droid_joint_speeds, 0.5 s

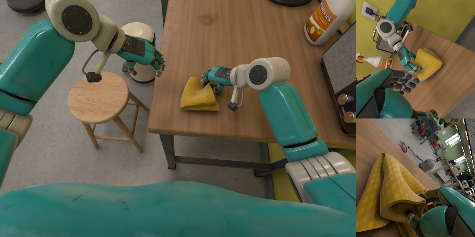R joints 29 21 -25 92 51 -66 -35, 383 -60 16, 9 9 -99, 53 84 12, 10, tips 11 30 77, 14 52 83, 3 49 82, -8 50 81, -18 51 72. L joints 46 41 -35 109 76 -80 -42, 350 95 110, 17 2 -99, -10 99 0, 42, tips 10 -5 82, 14 -57 83, 3 -57 83, -8 -57 80, -18 -58 72. Torso joints 308. Camera 107 6 415, 41 3 -91, 8 -100 0

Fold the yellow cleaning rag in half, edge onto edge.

[-0.03, 0.03, 0.02, 0.03, 0.02, 0.00, 0.00, 0.90, -0.003, -0.024, 0.012, 0.000, 0.007, 0.002, 0.000, -0.001, 0.001, 0.000, -0.010, 0.000, 0.000, -0.010, 0.000, 0.00, 0.00, 0.00, 0.00, 0.00, 0.00, 0.00, 0.33, 0.000, 0.000, 0.000, 0.000, 0.000, 0.000, 0.000, 0.000, 0.000, 0.000, 0.000, 0.000, 0.000, 0.000, 0.000, 0.000]
